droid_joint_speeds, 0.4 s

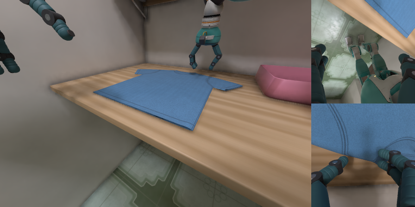R joints 101 49 -65 61 74 -87 -21, 687 -248 854, 17 -12 -98, 58 81 0, 53, tips 0 -36 146, 12 34 147, -12 34 147. L joints 65 62 -11 121 -77 109 -28, 394 193 937, -13 -34 -93, -10 -93 36, 126, tips 0 75 145, 12 -74 147, -12 -74 147. Torso joints 397. Base. Head -3 30. Camera 188 -4 947, 86 -4 -50, -5 -100 0

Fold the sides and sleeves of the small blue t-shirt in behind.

[0.00, 0.00, 0.00, 0.00, 0.00, 0.00, 0.00, 0.57, 0.000, 0.000, 0.000, 0.000, 0.000, 0.000, 0.000, 0.000, 0.000, 0.63, -0.53, -0.85, -0.25, -0.31, -0.13, -0.01, 0.00, 0.000, 0.000, 0.000, 0.000, 0.000, 0.000, 0.000, 0.000, 0.000, 0.000, 0.000, 0.000, 0.000, 0.00, 0.00]
